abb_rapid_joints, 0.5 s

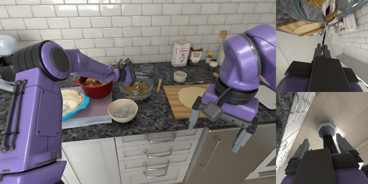R joints 143 5 66 82 113 103 -149, 421 49 258, 0 0 -100, 0 -100 0, 94. L joints 144 34 -15 82 94 -53 39, 672 440 171, 85 -43 -31, 53 69 50, 10. Torso joints 736. Camera 119 54 558, 64 50 -59, 61 -79 0
T_ROB_R: MoveAbsJ [143.4,4.5,65.6,82.0,112.8,103.4,-149.4], vmax, fine, tool0;
T_ROB_R: g_MoveTo 94.0;
T_ROB_L: MoveAbsJ [143.5,34.5,-15.0,82.1,93.5,-53.3,39.0], vmax, fine, tool0;
T_ROB_L: g_MoveTo 10.0;
Set_torso [735.9];

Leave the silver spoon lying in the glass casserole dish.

T_ROB_L: MoveAbsJ [139.2,29.9,-17.6,72.6,81.9,-63.6,51.0], vmax, fine, tool0;
T_ROB_L: g_MoveTo 5.3;
